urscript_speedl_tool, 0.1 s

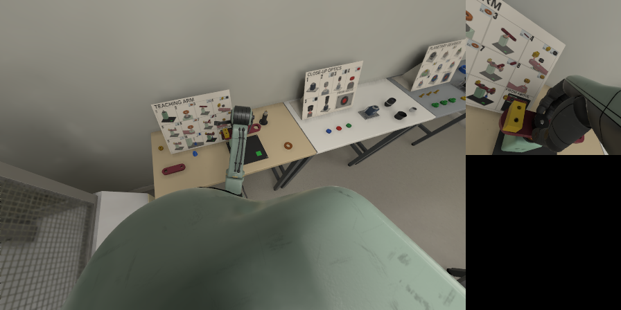R 17 656 532, 0 100 -1, 4 1 100, 27, tips 19 33 148, 31 79 150, 8 80 150, -13 48 73. Base. Head -34 60. Camera 830, 0 87 50, 100 0 0

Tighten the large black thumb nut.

speedl(in_tool([-0.002, 0.005, -0.001, -0.04, 0.00, 1.58]), a=5)
rq_move(227)
set_thumb([0.000, 0.000, 0.000])
set_index([0.000, 0.000, 0.000])
set_middle([0.000, 0.000, 0.000])
set_ring([0.000, 0.005, -0.009])
set_base([0.000, 0.000, 0.00])
set_head([0.00, 0.00])
